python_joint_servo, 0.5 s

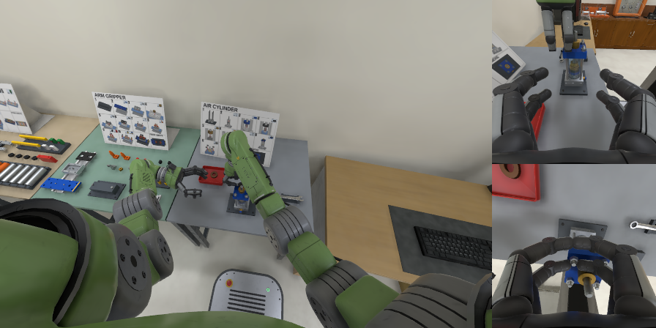R joints -36 17 41 44 135 128 -109, 500 108 149, 0 0 -100, 17 -99 0, 0, tips 18 -7 130, 18 5 130, -18 11 131, -18 -12 131. L joints 39 18 37 14 134 -165 41, 461 259 160, 0 -97 -26, -100 0 0, 72, tips 18 44 147, 18 -44 147, -18 -43 147, -18 44 146. Torso joints 826. Base. Camera 106 13 843, 58 8 -81, 14 -99 0
right.servo_j([-0.628, 0.295, 0.723, 0.763, 2.351, 2.227, -1.902])
right.gripper.move(0.000)
right.move_thumb(0.018, -0.007, 0.130)
right.move_index(0.018, 0.005, 0.130)
right.move_middle(-0.018, 0.011, 0.131)
right.move_ring(-0.018, -0.012, 0.131)
left.servo_j([0.673, 0.318, 0.652, 0.244, 2.344, -2.879, 0.722])
left.gripper.move(0.072)
left.move_thumb(0.018, 0.044, 0.147)
left.move_index(0.018, -0.044, 0.147)
left.move_middle(-0.018, -0.043, 0.147)
left.move_ring(-0.018, 0.044, 0.146)
torso.move(0.826)
base.move(0.000, 0.000, 0.000)

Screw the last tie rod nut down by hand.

right.servo_j([-0.623, 0.294, 0.713, 0.776, 2.346, 2.234, -1.816])
right.move_thumb(0.018, -0.006, 0.128)
right.move_index(0.018, 0.002, 0.127)
right.move_middle(-0.018, 0.005, 0.127)
right.move_ring(-0.018, -0.005, 0.127)
left.servo_j([0.672, 0.318, 0.651, 0.245, 2.343, -2.878, 0.722])
left.move_middle(-0.018, -0.044, 0.147)
left.move_ring(-0.018, 0.044, 0.147)
